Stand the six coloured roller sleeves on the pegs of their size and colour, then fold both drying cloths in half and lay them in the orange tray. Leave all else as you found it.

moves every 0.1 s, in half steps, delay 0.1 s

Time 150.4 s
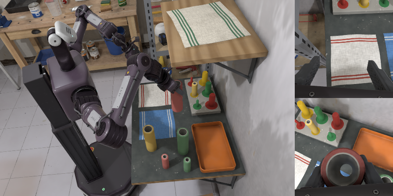C546 R512697443549583527548500412053e445666364 L465725532556583494489501401085e378663592

R515518521
R527530535
R537540544
R544544548
R551542548 L498500499
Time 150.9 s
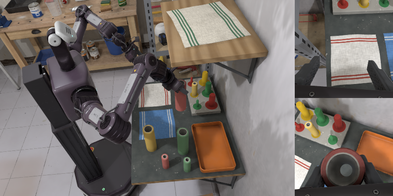C546 R518704450549583526548500412053e449663369 L465725532556583494489501401085e378662592

R557532546501502498500e535474552
R562520543501504498500
R565512542501506498500
R569508543502506499500
R569504543501506498500
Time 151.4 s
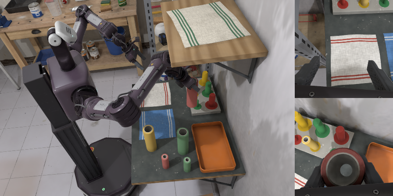C546 R535713462550583525545499411053e459657383 L465725532556583494489501401085e378662592

R565504542500506500500
R565504542500506500500e531494580
R567504540501506498500e528498583
R567502540501506498500
R564500537501506498500
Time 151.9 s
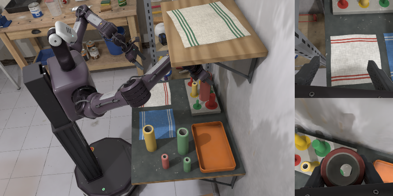C546 R554715474551583522540500409053e467655404 L465725532556583494489501401085e378663592

R548500529501504498500e525526566
R528500519
R510500507500502500500
hold
hold
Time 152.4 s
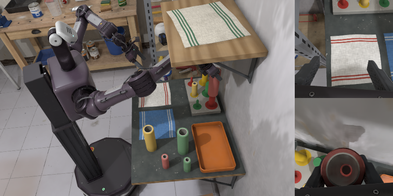C546 R566716481552583521537500407053e472659418 L465725532556583494489501401085e378663592

hold
hold
R498498499
R498500499
R498504499
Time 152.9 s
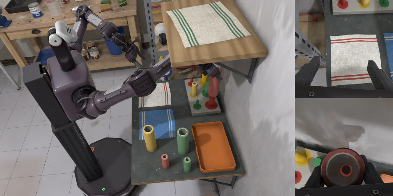C546 R566716481552583520537500407053e472659418 L465725532556583494489501401085e378663592

R498506499
R496508499
R496508499
R496508499
R496510499
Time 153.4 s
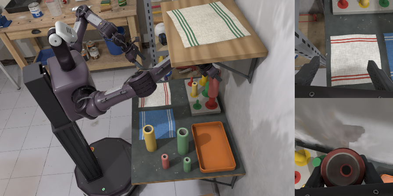C546 R566719481552583520537500407053e472660418 L465725532556583494489501401085e378663592

R496510499
R496510499
R498508501
R498508501
R496508499
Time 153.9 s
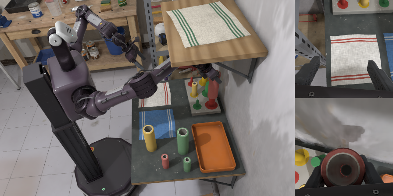C546 R566722481552583520537500407053e473661417 L465725532556583494489501401085e378663592

R496508499
R498508499
R498510499
R496510499
R496508499
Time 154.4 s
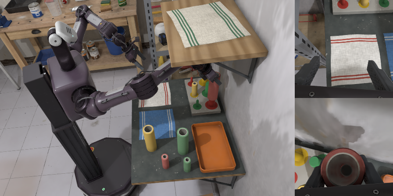C546 R566725481552583520537500407053e473662417 L465725532556583494489501401085e378663592

R498508499
R498508499
R498508499
R498510501
R496510501
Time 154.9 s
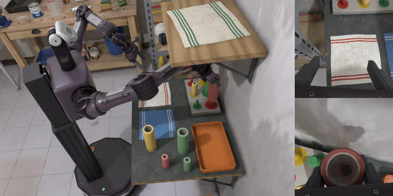C546 R566728481552583520537500407053e474664417 L465725532556583494489501401085e378663592

R496510501502500499500
R496510501
R498510501
R498508501
R498508501
